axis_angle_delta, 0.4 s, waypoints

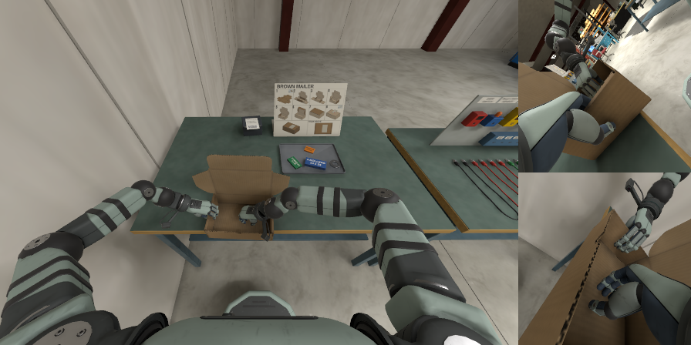R 430 44 876, 5 -1 -100, 34 94 0, 19, tips 14 24 105, 18 56 106, 3 55 105, -11 56 102. L 442 199 892, 4 -26 -97, 2 97 -26, 3, tips 13 -35 102, 16 -50 104, 3 -51 104, -11 -53 101. Base. Head 0 50. Camera 128 1 1557, 64 0 -77, 0 -100 0

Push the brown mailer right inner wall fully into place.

right position: -0.1 -2.6 6.5; rotation: -0.69 0.67 0.28 0.2; gripper: 2.9; thumb: 0.0 -0.6 0.0; index: 0.0 0.4 0.0; middle: 0.0 0.5 0.0; ring: 0.0 0.5 0.0
left position: 0.0 0.0 -0.4; rotation: -0.08 0.86 0.51 0.4; gripper: 0.0; thumb: 0.5 -3.1 -1.9; index: 0.1 2.1 -1.0; middle: 0.1 1.0 -0.5; ring: 0.0 0.3 -0.1
base: 0.0 0.0 0.0
head: -0.1 -0.1
